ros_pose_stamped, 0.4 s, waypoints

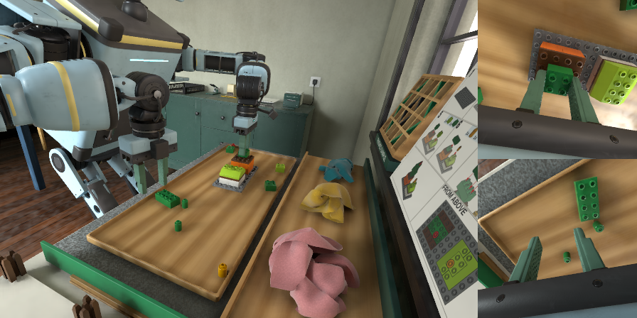R 375 -261 94, -1 0 -100, 26 97 0, 44. L 473 79 86, 0 0 -100, 4 -100 0, 31. Base. Camera 721 -639 373, -32 86 -39, 93 37 7
right_pose: {position: {x: 0.3749, y: -0.2610, z: 0.0938}, orientation: {x: -0.131, y: -0.991, z: 0.000, w: 0.003}}
right_gripper: {position: 0.0436}
left_pose: {position: {x: 0.4726, y: 0.0789, z: 0.0858}, orientation: {x: 1.000, y: 0.022, z: 0.002, w: 0.000}}
left_gripper: {position: 0.0306}
base: {forward: 0.0000, left: 0.0000, turn_left: 0.000}

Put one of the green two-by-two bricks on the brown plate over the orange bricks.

right_pose: {position: {x: 0.3750, y: -0.2612, z: 0.0941}, orientation: {x: -0.131, y: -0.991, z: 0.000, w: 0.004}}
left_pose: {position: {x: 0.4706, y: 0.0769, z: 0.0850}, orientation: {x: 1.000, y: 0.025, z: 0.003, w: 0.001}}
left_gripper: {position: 0.0002}
base: {forward: -0.0001, left: -0.0001, turn_left: 0.000}
